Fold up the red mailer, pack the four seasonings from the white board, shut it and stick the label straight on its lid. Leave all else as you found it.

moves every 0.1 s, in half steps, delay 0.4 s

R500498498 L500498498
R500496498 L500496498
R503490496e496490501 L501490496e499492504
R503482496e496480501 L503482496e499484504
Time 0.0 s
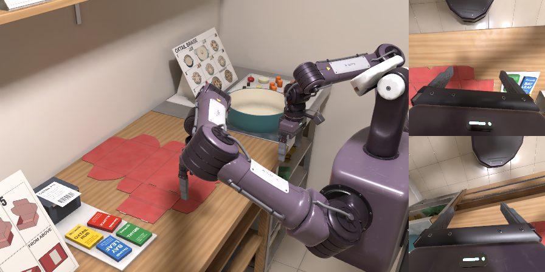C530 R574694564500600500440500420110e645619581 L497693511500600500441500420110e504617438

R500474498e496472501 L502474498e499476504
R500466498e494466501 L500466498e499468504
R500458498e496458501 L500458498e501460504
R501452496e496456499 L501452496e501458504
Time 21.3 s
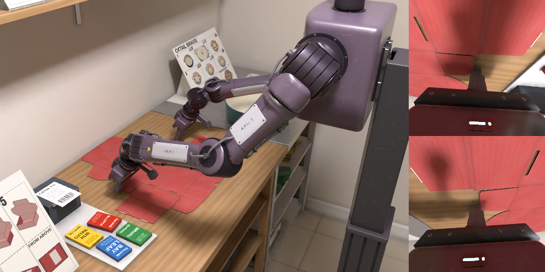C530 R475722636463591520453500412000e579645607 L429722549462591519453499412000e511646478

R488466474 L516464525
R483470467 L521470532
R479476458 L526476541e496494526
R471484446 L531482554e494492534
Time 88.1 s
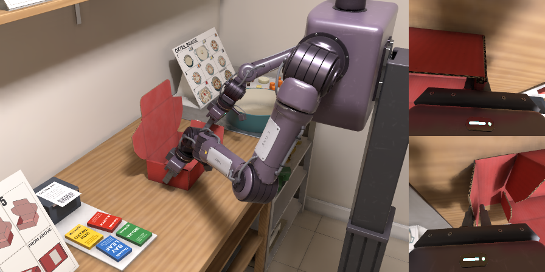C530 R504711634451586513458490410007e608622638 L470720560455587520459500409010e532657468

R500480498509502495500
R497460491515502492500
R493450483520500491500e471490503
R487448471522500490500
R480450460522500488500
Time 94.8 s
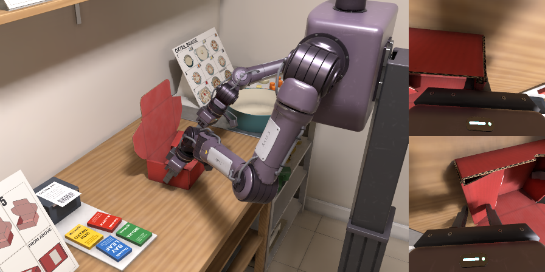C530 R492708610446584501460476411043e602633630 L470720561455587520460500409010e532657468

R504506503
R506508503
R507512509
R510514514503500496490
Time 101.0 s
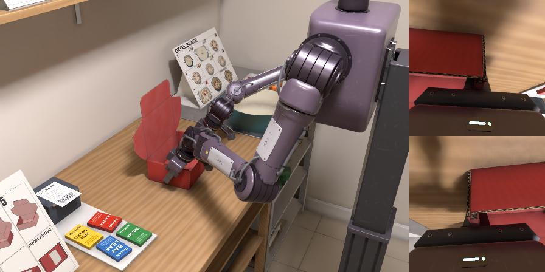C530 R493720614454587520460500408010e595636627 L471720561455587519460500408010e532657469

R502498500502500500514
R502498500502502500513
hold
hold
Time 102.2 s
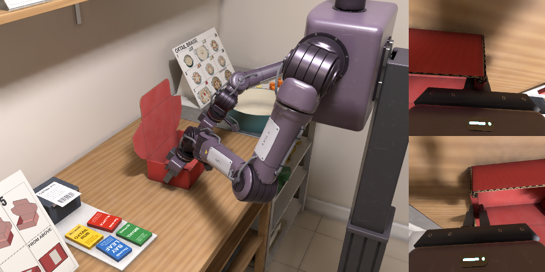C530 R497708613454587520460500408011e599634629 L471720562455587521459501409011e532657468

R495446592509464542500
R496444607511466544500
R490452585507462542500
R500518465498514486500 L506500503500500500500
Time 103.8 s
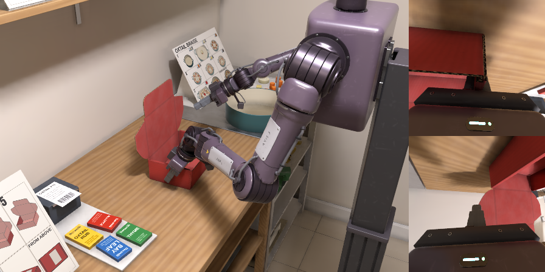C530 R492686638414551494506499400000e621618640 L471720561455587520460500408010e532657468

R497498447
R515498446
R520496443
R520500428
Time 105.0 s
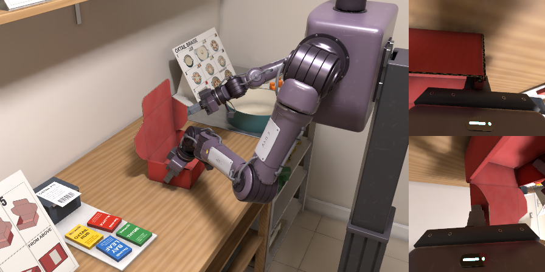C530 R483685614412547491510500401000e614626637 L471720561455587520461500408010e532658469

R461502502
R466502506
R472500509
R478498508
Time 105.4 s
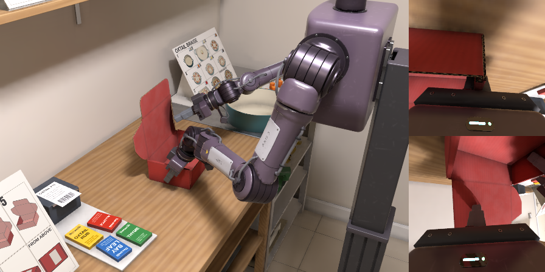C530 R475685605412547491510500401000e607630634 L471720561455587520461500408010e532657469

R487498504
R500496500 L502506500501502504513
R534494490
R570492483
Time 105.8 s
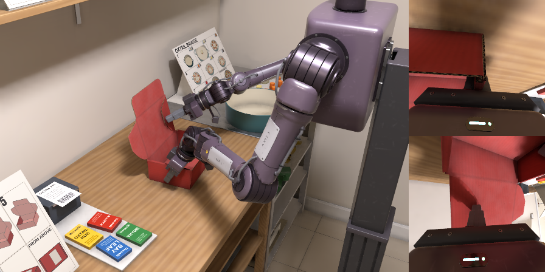C530 R468686607412547490511500401000e600632632 L471720561455587519461500408010e532657469

R584492496
R581494516
R575496535
R569498546498502498540e554456519 L503500496
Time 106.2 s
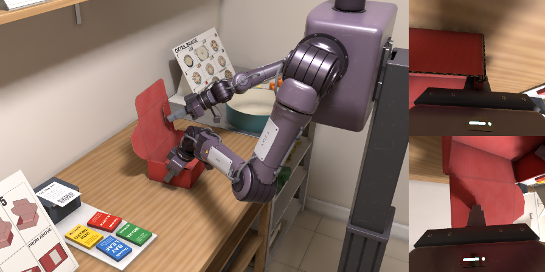C530 R474685605412547491511500401000e606630633 L471720562455587519461500408015e532657469

R557502544497510491540e538462515 L511464494
R546506538498520486540e525474508 L520422491
R543508532499526484540 L519400485
R544510530497528483540 L513406472502500502540
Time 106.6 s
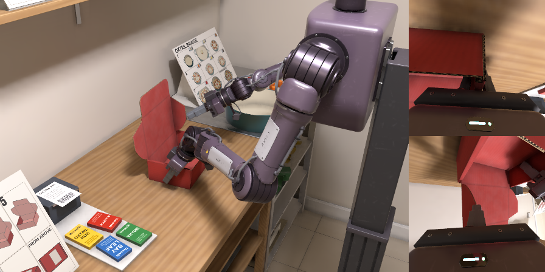C530 R489684612412547491510500401000e617625636 L471720562455587520460500408023e532657469

R545512532497528481540 L491434446506500511540
R543510534497526481540 L471466420511500520540
R543510532497526481540 L459486408510500522540
R544510530499526482540 L457496406511500520540
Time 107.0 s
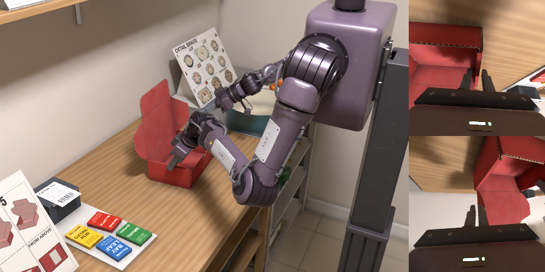C530 R501686622418557505492497400021e626617639 L475701558453586521460500408023e532657462

R543510532497526481540 L459500406509502518527e513462413
R542508529497526483532 L463500407506504513500e514458419
R527504519500516490500 L463500407503504509500e516456430
L463502407501504504500e512454439
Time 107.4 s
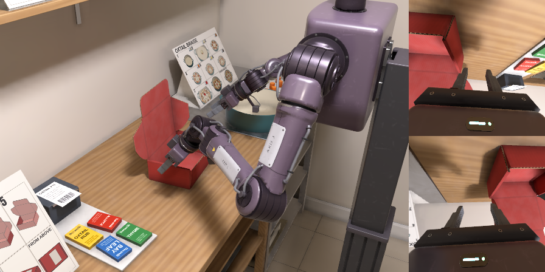C530 R509688629428567518473498404071e628614640 L469697542442578526460501409050e533652446

L463504405498506498500
L465508405495506493500
L467514407491508490500
L470526412490508486500
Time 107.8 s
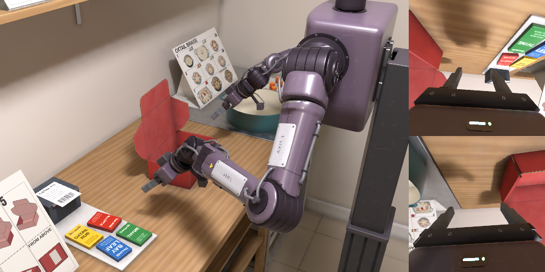C530 R516690634439574527460500409110e629612640 L459697519437571531457501410069e537640424

L482556438491508482500
L494580466489506480500
L500554488
L502516498e490504509
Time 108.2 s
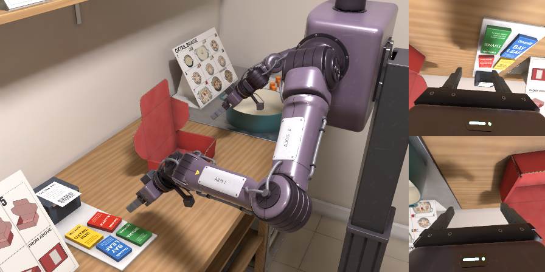C530 R516690634439574527460500409110e629612640 L453700501443576531452499412069e537632416

L504500499498500500500
R504498499
hold
hold
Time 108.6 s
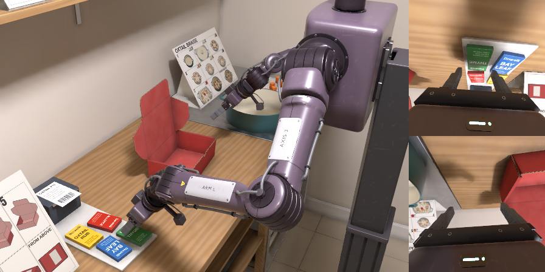C530 R516690634439574527460500408110e629612640 L451712494452583529449500414069e535633418

L500498500
R502498502 L500498498
L501498496
hold
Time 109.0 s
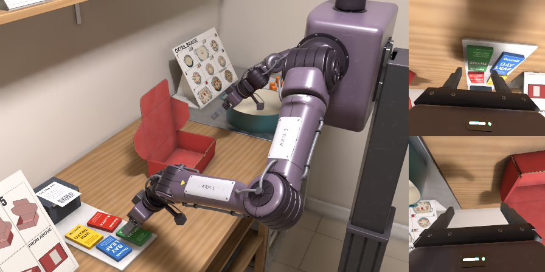C530 R516690634439574527460500408110e629612640 L451712494453584528449500414069e534633418

hold
hold
L502514500500500500505
L502528500
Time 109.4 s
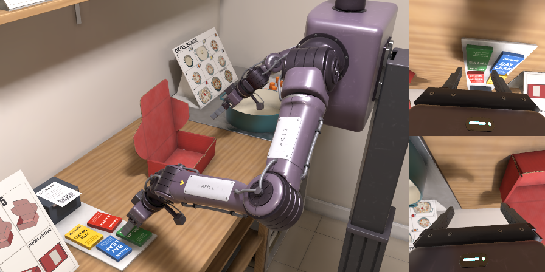C530 R516690634439574527460500408110e629612640 L451712493453584528449500414069e534633418

L502534502
L502530502
L502518500500500498505
L504506499500500498497
L502498498
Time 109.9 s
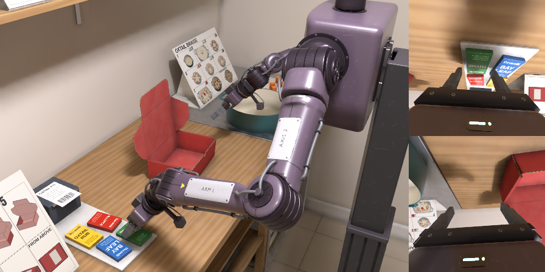C530 R516690634439574527460500408110e629612640 L451716494453584528449500414069e534635420

L500496498500500502473
L500498498
hold
R502500500
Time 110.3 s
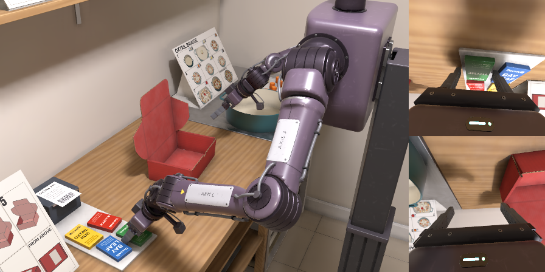C530 R516690634439574527460500408110e629612640 L451720494454584528449500414074e534636421

L502494500
L503462505
L506428513
L515430543500498500490
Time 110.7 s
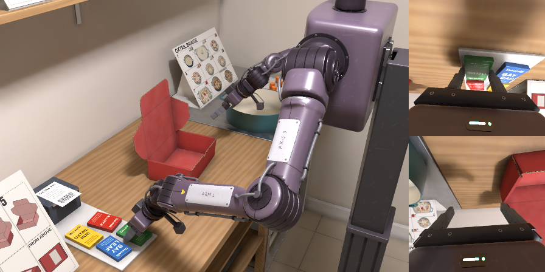C530 R516690634439574527460500408110e629612640 L451720494453584528449500414055e534636421

L522448573500494498500
L525464589500490500500
L525472593500490500500
L529476594502492500500
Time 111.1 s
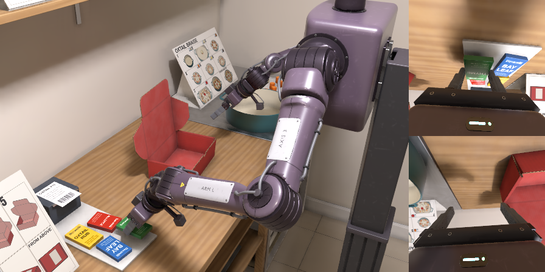C530 R516690634439574527460500408110e629612640 L451710496453584527449499414054e533634420

L529476592502492500500
L529476590500492500500
L531476590500492500500
L531482592500492500500
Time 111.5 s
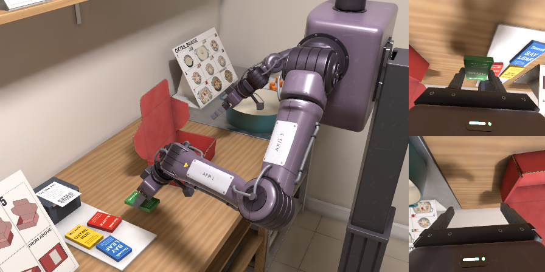C530 R516690635439574527460500408110e629612640 L456703514452584525454500411054e532642429

L533486593
L537492592
L539496592
L540496590502500500500
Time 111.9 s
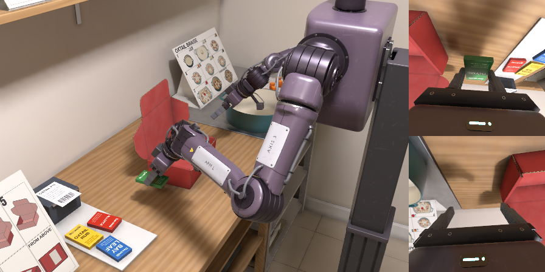C530 R516690634439574527460500408110e629612640 L462698535450584522460500408054e529650443

L540496590
L542498590
L543498591
L542498590
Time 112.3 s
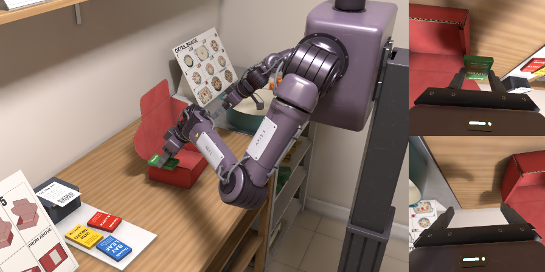C530 R516690635439574527460500408110e629612640 L469696556450584520462500408054e523652459

L540500588
L539512580e500480585
L535524569
L520516538
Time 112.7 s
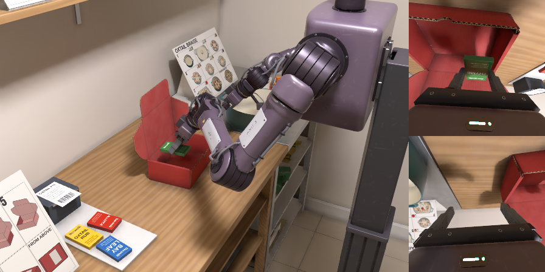C530 R516690635439574527460500409110e629612640 L479696580450584521462500407054e518650481

L507504507
hold
hold
hold
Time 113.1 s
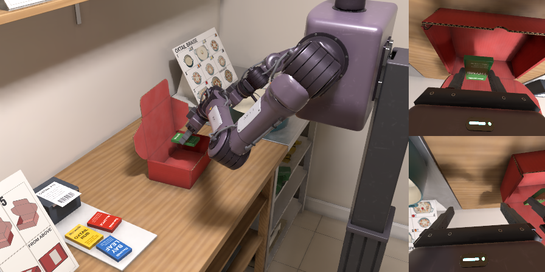C530 R516690635439574527460500409110e629612640 L486700598450584521462500407054e518647496

hold
L502500500
L502500498
hold
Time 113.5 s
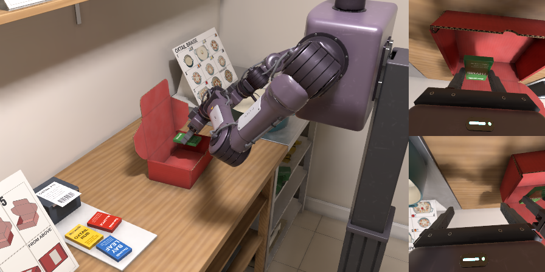C530 R516690634439574527460500408110e629612640 L486700598450584521462501407054e519647495

hold
L501530496500498500500
L500562498
L500572500
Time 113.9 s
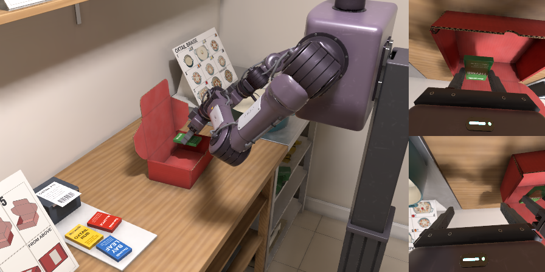C530 R516690635439574527460500408110e629612640 L486700598450584521462501408054e519647496

L500568498
L503556496
L503540496500500500514
L501520496500500500513
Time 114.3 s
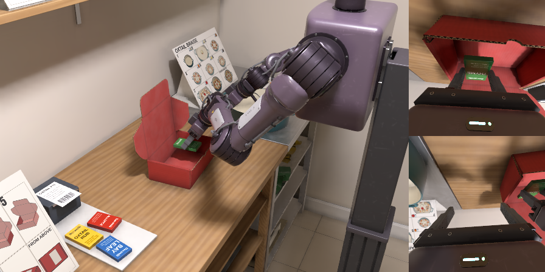C530 R516690635439574527460500408110e629612640 L486707598450584520463500407054e519647497

hold
hold
hold
hold
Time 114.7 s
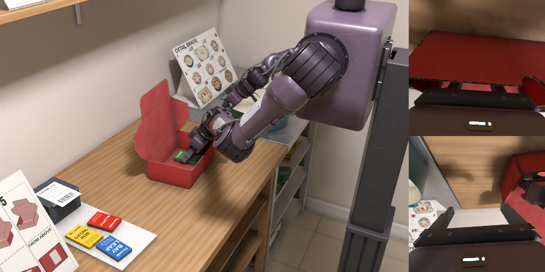C530 R516690635439574527460500408110e629612640 L486721598450584520463500407054e522647501

L500490498
L501454496
L501416494
L498400489
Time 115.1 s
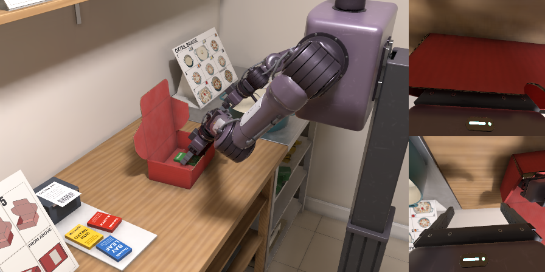C530 R516690635439574527460500408110e629612640 L486721598450584520463500407067e522647501

L495404481500500500508
L482434452
L466466423
L459486408
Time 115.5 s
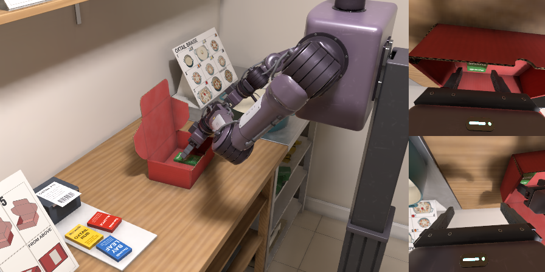C530 R516690635439574527460500408110e629612640 L486712598450584521463500407067e520647497

L460494402
L462498402e499506421
L461500406e503502423
L461500406e515502425
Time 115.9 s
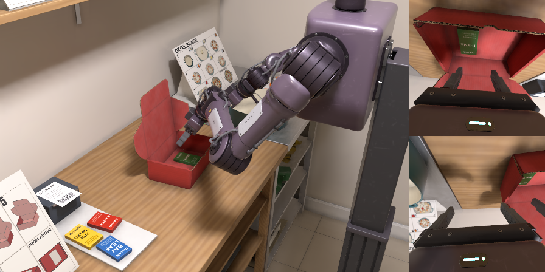C530 R516690635439574527460500408110e629612640 L481696586450584521463501407069e518650481

L461500406e522502429
L457502406e525500435
L453504409e526498444
L446506414e520496455
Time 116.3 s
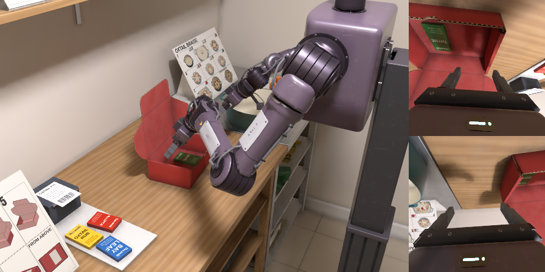C530 R516690635439574527460500408110e629612640 L473696564450584521463501407075e520651462

L437510418e512494464
L432514422e505492472
L429516427500498502500
L429516429
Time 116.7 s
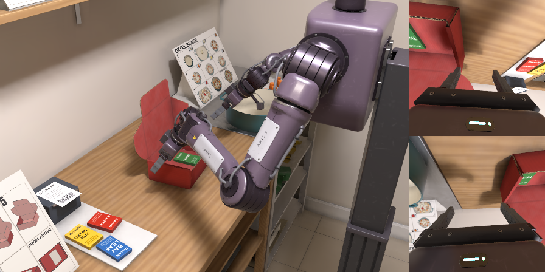C530 R516690635439574527460500408110e629612640 L463697544450584521462501407075e526651449

L431516427500498500500
L431516427
L433520430500498500500
L441538441
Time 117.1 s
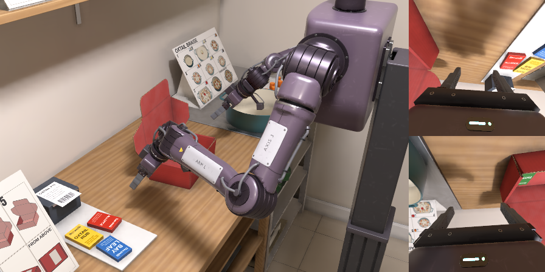C530 R516690635439574527460500408110e629612640 L450700529449584520463500407075e527649444

L455550454
L476534474
hold
L502498498
